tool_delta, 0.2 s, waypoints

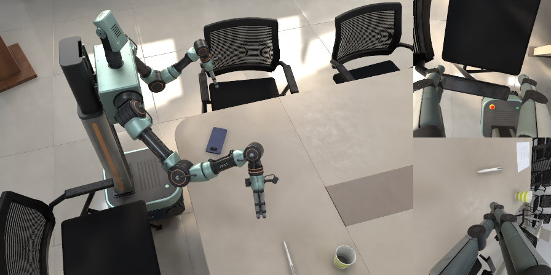R 158 1363 684, 10 74 -67, -3 -67 -74, 0, tips 0 23 143, 12 23 157, -12 23 157. L -22 1505 1600, 25 97 6, 25 0 -97, 126, tips 0 75 145, 12 -74 147, -12 -74 147. Camera 1477, -3 79 61, 100 4 0

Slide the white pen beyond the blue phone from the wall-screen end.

R507502512499502498500t500515489i500487498m500486498 L500500500
